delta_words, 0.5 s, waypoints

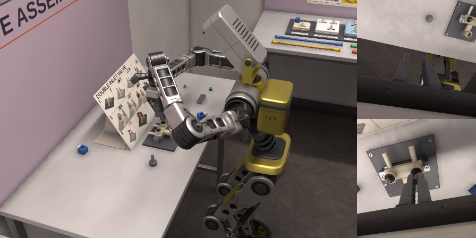R -98 1094 1549, 0 100 0, 34 0 94, 7. L -92 867 1265, 0 100 0, 34 0 94, 23. Base. Camera 1190, -1 58 81, 100 2 0

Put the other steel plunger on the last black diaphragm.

R left 1 down 3 tipaway 0 close 7 L right 0 tipaway 0 B500500500
